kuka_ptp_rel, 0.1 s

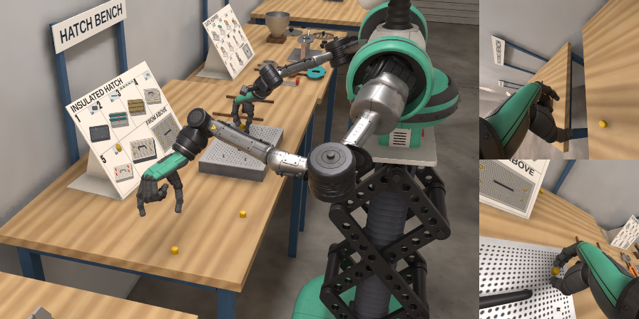R joints 51 50 -69 114 24 -89 91, 477 -195 60, 0 0 -100, 86 -51 0, 25, tips 15 29 124, 24 65 125, 7 73 129, -10 40 66, -21 39 60. L joints 34 65 -33 103 24 -87 50, 498 476 139, -14 35 -93, -85 -52 -7, 44, tips 15 -6 124, 15 -87 126, 6 -44 74, -10 -40 66, -21 -39 59. Torso joints 306. Base. Camera 61 1415 831, 22 -85 -48, -96 -26 1

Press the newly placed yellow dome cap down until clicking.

R: PTP_REL {A1 0.28, A2 0.14, A3 0.37, A4 0.40, A5 0.47, A6 -0.49, A7 -0.26}
R: GRIP(22.5)
R: SET_middle({middle_x -0.8, middle_y -2.8, middle_z -0.7})
L: PTP_REL {A1 0.08, A2 -0.11, A3 -0.05, A4 -0.10, A5 -0.06, A6 -0.02, A7 -0.06}
L: GRIP(44.0)
